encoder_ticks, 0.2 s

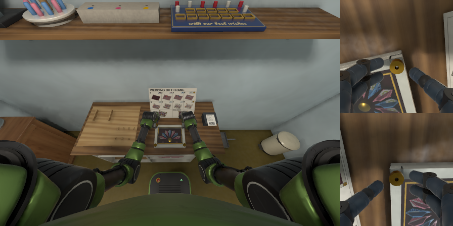R joints -13 7 81 -6 -50 -170, 570 -118 887, -4 0 -100, -99 -9 4, 38, tips 0 -28 145, 12 27 147, -12 27 146. L joints -11 7 81 7 -50 169, 568 121 887, -4 1 -100, 94 -33 -5, 37, tips 0 28 145, 12 -27 147, -12 -26 146. Torso joints 794. Base. Head 0 57. Camera 123 1 1786, 53 0 -85, 0 -100 0
1898,2130,2965,1974,1479,117,38,0,-28,145,12,27,147,-12,27,146,1925,2128,2970,2123,1475,3973,37,0,28,145,12,-27,147,-12,-26,146,794,0,0,2048,2047,2701

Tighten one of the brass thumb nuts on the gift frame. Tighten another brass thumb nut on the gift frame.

1902,2134,2931,1985,1515,98,38,0,-28,145,12,27,147,-12,27,146,1922,2132,2933,2115,1511,3986,37,0,28,145,12,-26,146,-12,-27,146,794,0,0,2048,2048,2700
